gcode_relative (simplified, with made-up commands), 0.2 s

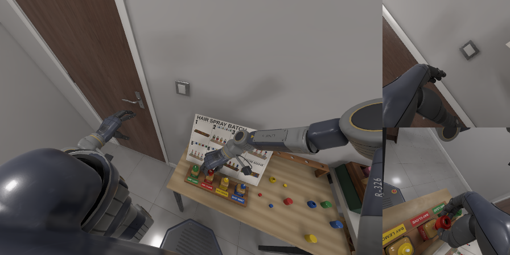R 379 43 129, -1 0 -100, -54 84 1, 22, tips 15 29 124, 24 66 125, 6 67 125, -10 43 56, -22 42 51. L 365 453 293, 71 1 -71, -71 -1 -71, 96, tips 15 12 123, 21 -106 124, 4 -106 125, -13 -107 122, -28 -104 102. Base. Camera 106 32 732, 62 26 -74, 39 -92 0

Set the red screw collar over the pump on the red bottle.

T1 G91 G1 X0.6 Y-1.9 Z0.0 A0.2 B0.0 C10.3 S7.8
